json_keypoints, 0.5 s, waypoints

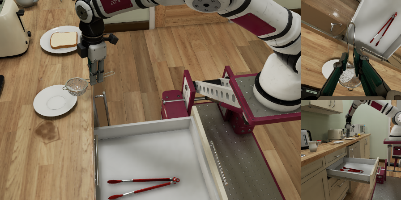R 89 -605 395, 5 -10 -99, 89 46 0, 17. Camera 809 -531 1055, -66 11 -74, 15 99 1
{"arm": {"points": [82.4, -592.1, 514.0, 72.5, -612.9, 394.9, 105.1, -596.1, 394.9]}}

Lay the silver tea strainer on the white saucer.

{"arm": {"points": [77.7, -677.1, 505.0, 76.3, -694.5, 385.9, 93.6, -684.6, 385.9]}}
